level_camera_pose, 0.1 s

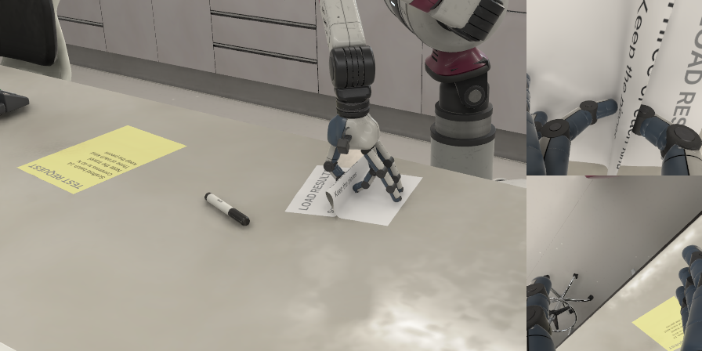R 35 447 1999, 0 100 0, 12 0 -99, 126, tips 0 -75 145, 23 74 147, 0 74 147, -23 74 147. L 128 717 1485, 0 100 0, -93 0 37, 0, tips 0 13 142, 23 -86 142, 0 -4 142, -23 -78 145. Camera 732, -3 42 91, 100 6 0
R509612750500600500512500401126t500500500i500500500m500500500r500500500 L532679621500600500407500537000t500500500i500500500m500500500r500500500

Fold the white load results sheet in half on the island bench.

L532677621501600500407501537000t500494499i500502501m500507498
